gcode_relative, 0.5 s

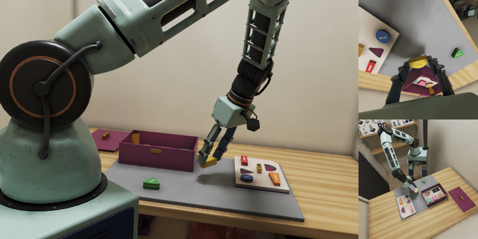R 544 78 90, 2 38 -92, -100 8 1, 59. Camera -179 -395 397, 75 62 -24, 65 -76 7

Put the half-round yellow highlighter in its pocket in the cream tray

G91 G1 X47.9 Y-17.4 Z2.1 A-0.4 B-0.2 C-35.2 S48.0
